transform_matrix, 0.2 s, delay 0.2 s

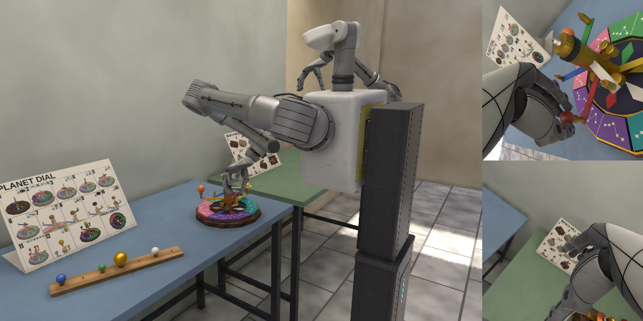R 408 -526 521, 0 0 -100, 100 0 0, 104, tips 9 -10 133, 25 112 135, 7 113 135, -11 113 131. L 465 -1 136, -20 32 -93, -87 -49 2, 18, tips 16 -33 134, 26 -67 135, 7 -67 135, -11 -45 64. Base. Camera -329 1010 611, 58 -77 -26, -80 -60 -1
right matrix: 0.000 1.000 -0.002 0.408 1.000 0.000 0.002 -0.526 0.002 -0.002 -1.000 0.521; gripper: 0.104; thumb: 0.009 -0.010 0.133; index: 0.025 0.112 0.135; middle: 0.007 0.113 0.135; ring: -0.011 0.113 0.131
left matrix: 0.444 -0.874 -0.198 0.465 -0.814 -0.486 0.317 -0.001 -0.374 0.020 -0.927 0.136; gripper: 0.018; thumb: 0.016 -0.033 0.134; index: 0.026 -0.067 0.135; middle: 0.007 -0.067 0.135; ring: -0.011 -0.045 0.064
base: 0.000 0.000 0.000

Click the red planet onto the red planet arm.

right matrix: 0.000 1.000 -0.002 0.408 1.000 0.000 0.001 -0.526 0.001 -0.002 -1.000 0.521
left matrix: 0.444 -0.874 -0.198 0.466 -0.814 -0.486 0.317 0.000 -0.374 0.020 -0.927 0.136; gripper: 0.027; thumb: 0.014 -0.027 0.134; index: 0.026 -0.075 0.136; middle: 0.007 -0.073 0.135
